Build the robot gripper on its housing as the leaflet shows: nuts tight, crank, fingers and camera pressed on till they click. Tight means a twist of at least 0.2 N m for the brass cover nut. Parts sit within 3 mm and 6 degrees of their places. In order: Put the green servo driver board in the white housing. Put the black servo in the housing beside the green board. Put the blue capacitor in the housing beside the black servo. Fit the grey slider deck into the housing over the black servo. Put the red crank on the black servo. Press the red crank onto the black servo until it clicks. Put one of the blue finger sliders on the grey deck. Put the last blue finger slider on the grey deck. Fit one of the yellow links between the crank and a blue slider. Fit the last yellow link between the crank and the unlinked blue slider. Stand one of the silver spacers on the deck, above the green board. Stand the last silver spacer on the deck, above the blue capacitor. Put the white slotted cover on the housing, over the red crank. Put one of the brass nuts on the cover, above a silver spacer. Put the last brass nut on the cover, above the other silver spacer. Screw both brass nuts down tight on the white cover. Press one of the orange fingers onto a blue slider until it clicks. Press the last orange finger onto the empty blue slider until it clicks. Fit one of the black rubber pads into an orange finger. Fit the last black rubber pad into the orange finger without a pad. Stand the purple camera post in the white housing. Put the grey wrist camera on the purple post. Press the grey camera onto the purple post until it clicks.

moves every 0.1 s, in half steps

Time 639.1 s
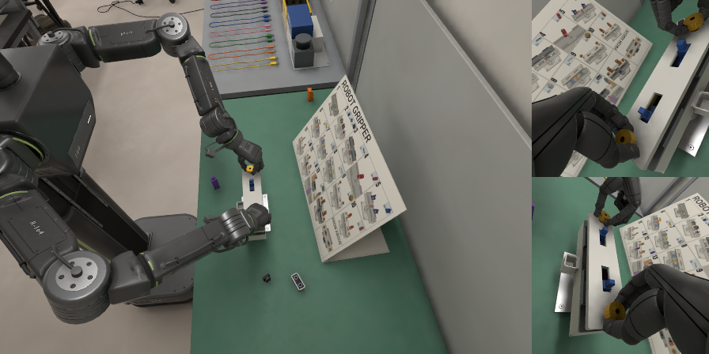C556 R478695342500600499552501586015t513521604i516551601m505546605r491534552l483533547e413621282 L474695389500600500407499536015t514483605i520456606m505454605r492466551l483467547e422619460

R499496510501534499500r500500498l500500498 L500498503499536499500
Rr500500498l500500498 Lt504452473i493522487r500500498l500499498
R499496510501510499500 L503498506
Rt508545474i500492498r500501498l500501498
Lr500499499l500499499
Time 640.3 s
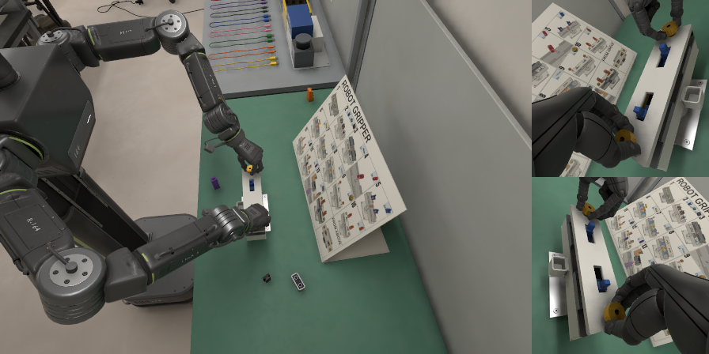C556 R478695342500600500564500577015t511520604i519550602m505546605r492536547l482535543e413618282 L474695389500600500413500550013t516482605i521457605m505454605r492465547l482465543e422619462

R494498514500464500500t499500500i500501500m500501500l500499500 L503498506500520500500
R493498513501456501500t499499500 L503498506500528500500e501484496
R493498510501458501500t500500499i500503500m500502499 L503498506499530499500
R496498507501470501500t501501499i500503500m500502499 Lt498453474
Rt501500499i500507501m500507500r500500501l501500501 L504498504499514499500
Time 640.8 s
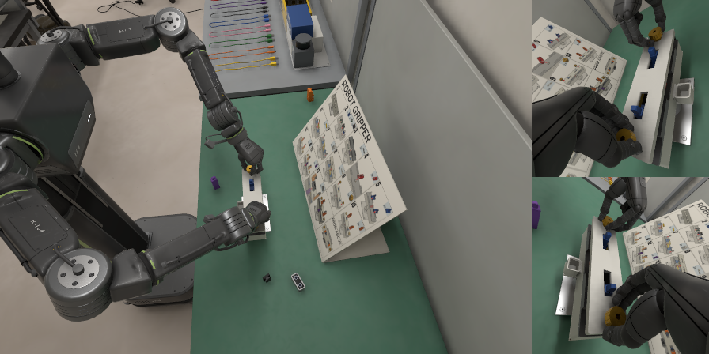C556 R477695343500600500544500590025t510514604i519553602m506550605r492536547l481534543e413622283 L474695389499600499422500562013t518481604i521456606m505455604r491464547l482464543e422617461

R499498504500492500500t502502500i501508502m500511500l501499503 Lt496454473
Rt503504500i501507502r500498505l501499505 L503498506501504499500
Rt503506500i501503502r500499503 Lt495453473m499519487
Rt502507500l500499503
Rt502508500r500499503l500499502
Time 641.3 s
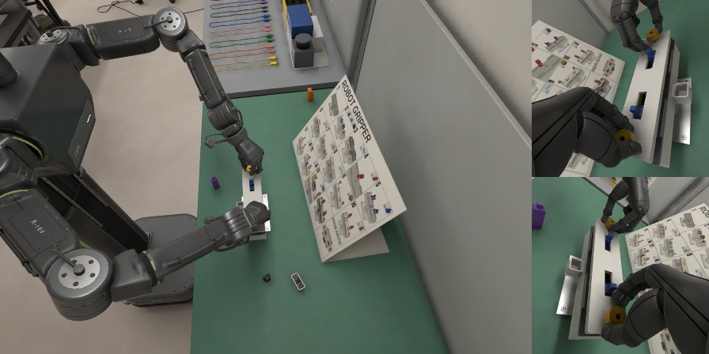C556 R477695343500600500542500591033t512515605i520561605m506560605r492534551l482533548e413623283 L474695389500600500423500564013t518481604i521456606m505454604r491464547l482464543e422616461

Rt502508500i500499500 Lt494453473
Rt502509499i500499500l500500501
Ri500499500r500500502
Rt501509499l500501501 L504498504500502500500
Rt501510499 L504498504500510500500
L504498504500520500500
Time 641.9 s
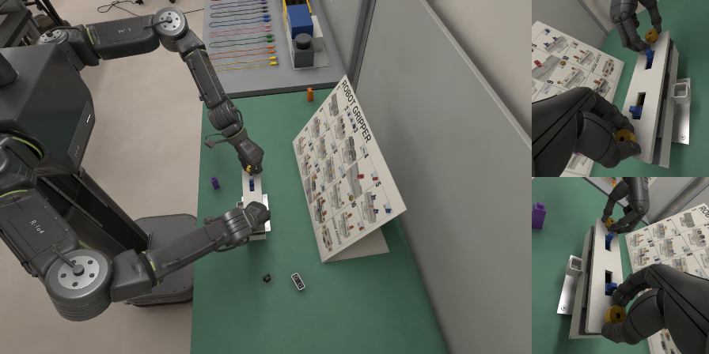C556 R477695343500600500542500591030t513517605i520560605m506560605r492533555l482533550e413623283 L474695388499600500424500565013t517481604i521457605m504454605r491464547l482464543e422616461

Rt501510498 L504498504500528500500
Rt501511498 L503498503499532499500
hold
L507498507500516497500t503454473i493521487m499521486
Rt502510498 Lt504454473i494519488
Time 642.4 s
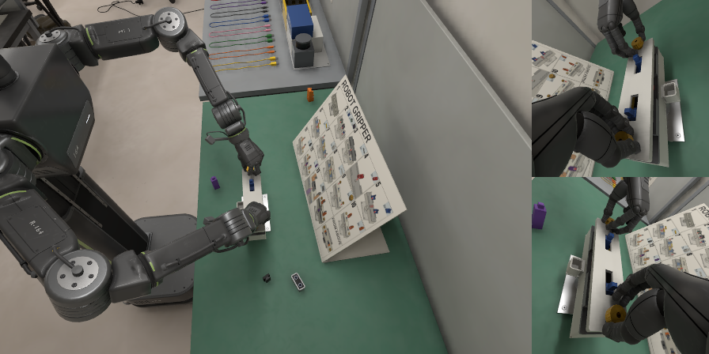C556 R477695343500600500542500591029t512518605i520560605m506560605r492533555l482533550e413623283 L473695387499600499435500576000t522469601i519462604m505455604r491464547l482464543e422616461

hold
Lt497472481i492521487m498520487
Rt500510497 Lt496472481i492521487m499516490
R494496509t499511497 Lt495476483
Rt499512497 Lt494475482i491522486m498515490
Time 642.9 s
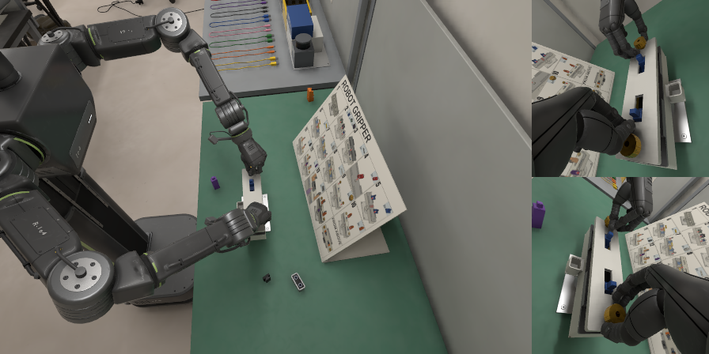C556 R478695343499600500542500591030t514517604i520560605m506560605r492533555l482533550e413623283 L475694387500600500436500577000t527457598i519461604m504464601r491464547l482464543e422616461

Rt499512498 Lt494475482m498516489
Rt499512498
Rt499513498 Lt494475481m498516488
Lt494474481m498517488
R496496504 L496498504500500500500
Rt499513497
Rt499513497 Lt494475482i490521485
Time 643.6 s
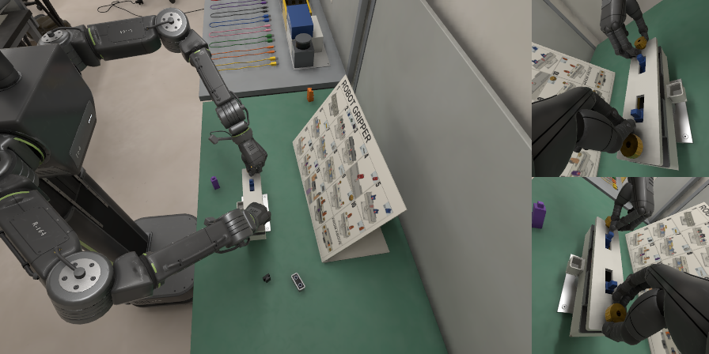C556 R477695342499600500542500591029t513519605i520560605m506560605r492533555l482533550e413623282 L476694387500600500436500577000t527457598i520461605m504466602r491464547l482464543e422616461

L492498506i490521484m498515487
Lt494476481i489521485
Lt496476481i489520486
R497496506 L485496513t494481486i491516490m498511491r500500501l500501501
R496496501 L476494521499498501500t491496497i495504497m500498498r501502503l501502504
R494496497 L475488523t488514504i497488502m501486502r500501505l501502506
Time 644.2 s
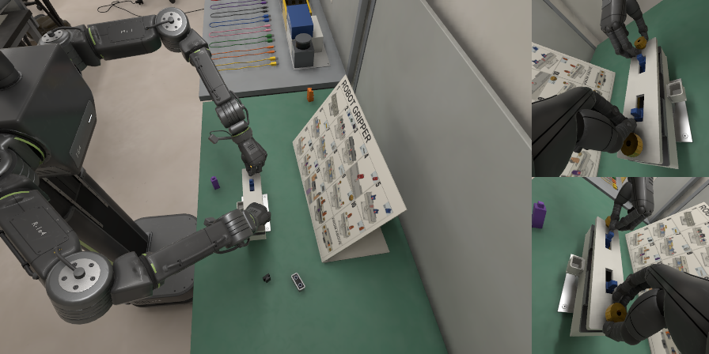C556 R477695342499600500542500591028t513519604i520560605m506560605r492533555l482533550e413623282 L476694388500600500436500577000t529457598i521460604m505465603r491464547l481465543e422616461

R493496496 L477484520t488520506i498485503m501485502r500501507l500501503
R494496497 L485476516501498501500t491523507i500489501m500489501l500500501
Rt498508498 L490474513t490525508i500496500m500493500l500500501
Rt499506499 L497474506t490519505i501501499
Rt500505499 L499468501t495504501i501506498m500501499l501501502
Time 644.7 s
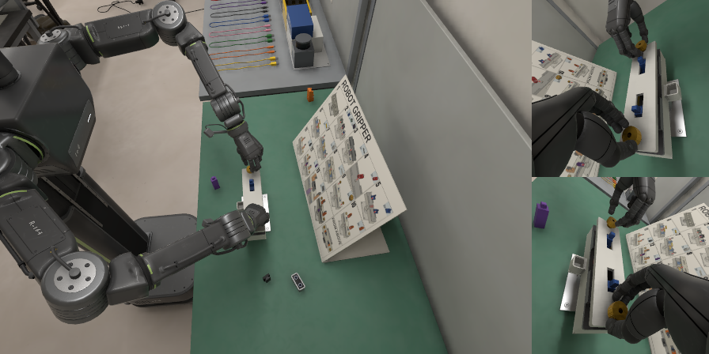C556 R477695341500600500542500591024t511523604i520560605m506560605r492533555l482533550e412623281 L473690391500600500435500576021t513479604i518445606m505445605r492466555l482467548e421613464

Rt500504499 L497472500t501490498i501507498m500505499r500500499l501500501
Lt502497500i501500500m500499501r500500501l500500501
R497498503t500503500 Lt502497501i501498501m500501501l500500501
Rt500502500 Lt501500500i501500500m500501500r500500501
Rt500501500 Lt501483494i499509496m499509496r500500498l500500499
